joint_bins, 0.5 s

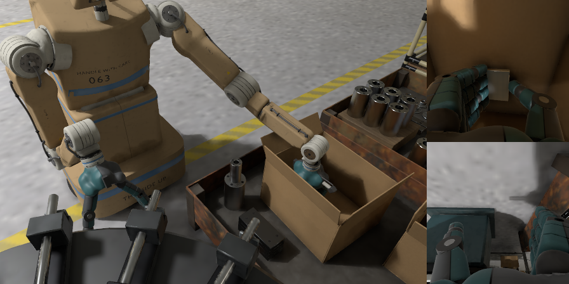R joints 30 3 138 -3 -111 -83, 551 -202 369, 47 0 -88, 0 100 0, 156, tips 0 -96 181, 43 93 184, 14 93 184, -14 93 184, -43 93 184. L joints 71 34 27 25 -74 79, 737 456 163, 0 6 -100, 0 -100 -6, 45, tips 0 37 180, 43 -33 184, 14 -33 184, -14 -33 184, -43 -33 184. Torso joints 6. Camera 1175 -322 1167, -60 45 -66, 60 80 0

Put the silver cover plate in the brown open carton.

128 128 128 128 128 128 255 128 128 128 128 128 128 128 128 128 128 128 128 128 128 128 128 128 129 128 127 128 83 128 139 130 128 121 129 128 121 129 128 121 129 128 121 129 128
